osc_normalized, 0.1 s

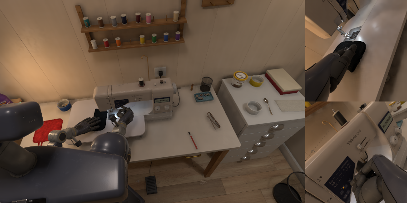R 488 -204 928, 90 36 -24, 37 -93 0, 0, tips 21 44 80, 17 47 124, 6 43 75, -10 40 66, -23 39 60. L 413 27 797, 16 -5 -99, -77 62 -15, 30, tips 56 -104 74, 27 -144 97, 4 -154 101, -18 -145 98, -40 -122 86. Base. Camera -173 -343 1749, 64 -5 -77, -12 -99 -4

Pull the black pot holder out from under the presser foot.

[0.000, 0.000, 0.000, 0.000, 0.000, 0.000, 1.00, 0.000, 0.000, 0.000, 0.000, 0.000, 0.000, 0.000, 0.000, 0.000, 0.000, 0.000, 0.000, 0.000, 0.000, 0.000, -0.004, 0.017, 0.002, 0.000, 0.000, 0.000, 0.69, 0.000, 0.000, 0.000, 0.000, -0.002, -0.010, 0.000, 0.000, 0.000, 0.000, 0.000, 0.000, 0.000, 0.000, 0.000, 0.000, 0.000, 0.000]
